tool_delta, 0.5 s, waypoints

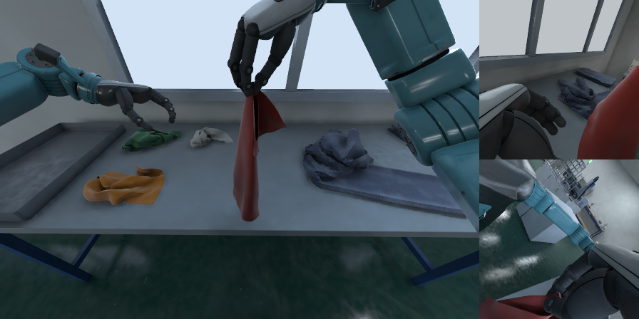R 20 83 293, -23 97 7, -85 -17 -49, 0, tips 18 42 123, 20 54 125, 3 51 124. L -192 175 354, 67 57 -47, -58 0 -82, 46, tips 15 -16 124, 21 -77 125, 4 -77 125. Base. Head 0 40. Camera 466, 0 64 77, 100 0 0

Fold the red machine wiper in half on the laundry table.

R521505498507501516500t501524488i499483492m501493496 L492508505502494502501t500500500i500501500m500501500 B500500500
